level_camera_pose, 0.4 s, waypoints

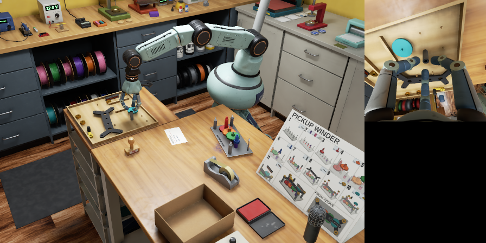R -240 945 1518, -7 100 -5, -20 -6 -98, 26, tips 0 -21 146, 19 11 146, -18 11 146. Base. Camera 1824, 0 56 83, 100 -1 0
R440736629493600495480494402026t500500500i500500500m500500500 B500500500

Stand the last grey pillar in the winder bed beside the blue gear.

R439745629493600495480494402027
